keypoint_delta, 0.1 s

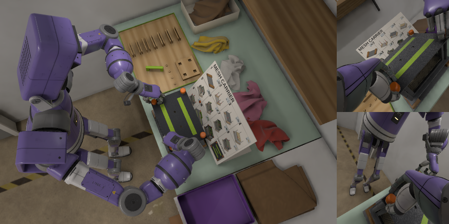R -45 1226 290, 1 100 0, -76 0 65, 28, tips 15 25 125, 23 68 126, 7 68 125, -10 41 66. L -131 1227 515, 0 100 -1, -100 0 -9, 28, tips 15 -25 125, 24 -68 125, 6 -68 126, -10 -40 66. Base. Camera 1414, -5 94 35, 100 5 0

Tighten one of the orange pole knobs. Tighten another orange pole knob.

R500499501497500513503500482t500507500i500493500m500495500r500500500 L499499498514500494489500511t500494500i500505500m500506500r500500500 B500500500
